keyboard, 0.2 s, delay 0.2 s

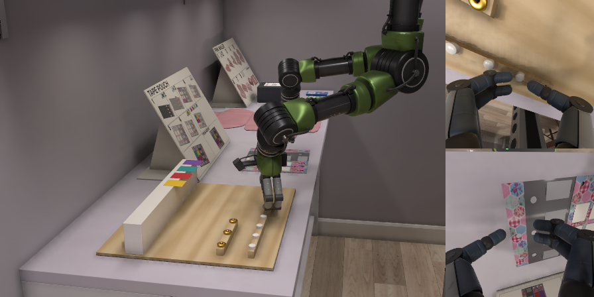R 208 532 1782, -4 98 -21, -19 -21 -96, 40, tips 0 -29 130, 12 28 130, -12 28 131. L 97 529 1241, 0 100 0, -12 0 99, 21, tips 0 20 130, 12 -19 131, -12 -18 131. Base. Camera 562, -1 29 96, 100 3 0

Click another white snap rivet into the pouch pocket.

R> x1 L> f1
